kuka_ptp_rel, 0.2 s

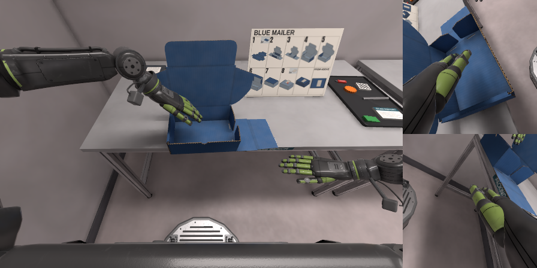R joints 32 95 -71 100 153 -48 -110, 300 -391 767, 7 20 -98, 31 93 21, 29, tips 55 104 74, 27 143 97, 4 154 102, -17 144 98, -40 123 85. L joints 110 40 -111 103 114 -55 -26, 447 105 930, -4 18 -98, -17 97 19, 30, tips 57 -104 74, 27 -144 97, 4 -153 102, -17 -144 98, -40 -122 85. Torso joints 354. Base. Head 0 52. Camera 97 -2 1316, 61 0 -79, 0 -100 0

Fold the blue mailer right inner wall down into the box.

R: PTP_REL {A1 0.01, A2 0.00, A3 0.04, A4 0.07, A5 -0.08, A6 0.05, A7 0.11}
L: PTP_REL {A1 -1.04, A2 -3.14, A3 -1.32, A4 -0.84, A5 -2.02, A6 0.49, A7 2.81}
L: GRIP(29.8)
